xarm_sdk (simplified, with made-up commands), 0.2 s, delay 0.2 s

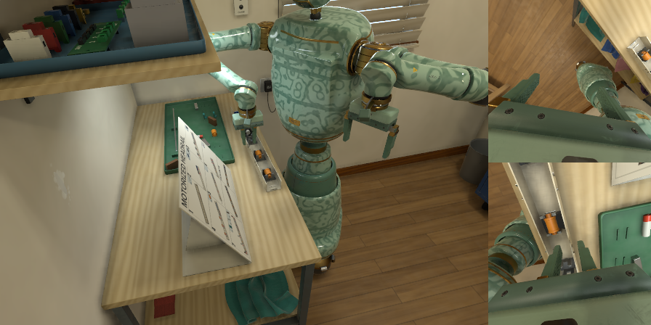R 344 -70 69, 0 0 -100, 88 -48 0, 31. L 310 385 247, 0 1 -100, 0 -100 -1, 110. Base. Camera 998 686 735, -50 -61 -61, -74 67 -6
right.set_servo_cartesian([344.0, -70.0, 68.9, -179.8, 0.1, 61.3])
right.set_gripper_position(236)
left.set_servo_cartesian([310.4, 384.9, 247.0, -179.6, 0.0, 0.0])
left.set_gripper_position(850)
base.move(0.0, 0.0, 0.0)

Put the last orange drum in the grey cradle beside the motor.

right.set_servo_cartesian([350.8, -177.0, 71.5, -179.9, 0.3, 60.5])
right.set_gripper_position(267)
left.set_servo_cartesian([310.4, 384.7, 247.1, -179.5, 0.0, 0.0])
base.move(0.1, 0.0, 0.0)
